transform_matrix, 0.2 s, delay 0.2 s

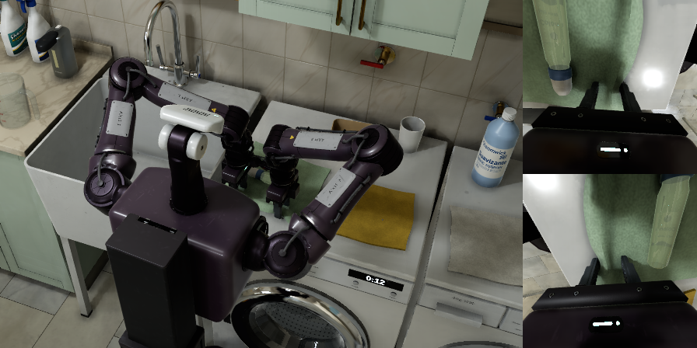R 408 -82 14, 6 0 -100, 100 -5 6, 41. L 420 58 14, 6 0 -100, -100 5 -6, 41. Base. Camera -737 -508 1361, 65 28 -70, 41 -91 1
right matrix: 0.049 0.997 0.058 0.408 0.999 -0.049 -0.002 -0.082 0.001 0.058 -0.998 0.014; gripper: 0.041
left matrix: -0.047 -0.997 0.057 0.420 -0.999 0.047 -0.001 0.058 -0.002 -0.057 -0.998 0.014; gripper: 0.041
base: 0.000 0.000 0.000

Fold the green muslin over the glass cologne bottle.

right matrix: 0.049 0.997 0.052 0.414 0.999 -0.048 -0.008 -0.082 -0.006 0.052 -0.999 0.012; gripper: 0.031
left matrix: -0.048 -0.997 0.057 0.426 -0.999 0.048 0.000 0.058 -0.003 -0.057 -0.998 0.013; gripper: 0.031
